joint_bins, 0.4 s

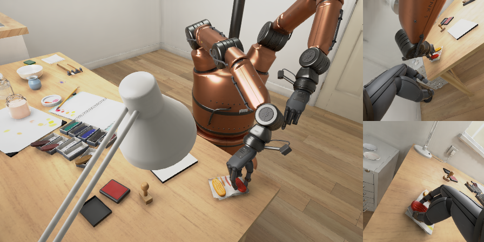R joints -15 84 -8 35 122 -58 -64, 719 -91 25, 28 10 -95, 35 -94 0, 12, tips 13 21 104, 13 55 105, 6 38 53, -8 36 47. L joints -5 35 -1 104 22 7 -52, 558 71 134, 4 -8 -100, -86 50 -8, 9, tips 12 -24 105, 13 -55 106, 5 -36 62, -8 -34 55. Torso joints 23. Camera 1192 -293 594, -81 3 -58, 2 100 3

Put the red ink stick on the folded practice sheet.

130 138 131 110 131 119 119 0 128 128 128 128 128 128 128 128 128 128 128 128 128 128 128 128 128 128 128 28 128 128 128 128 128 128 128 128 128 128 128 128 128
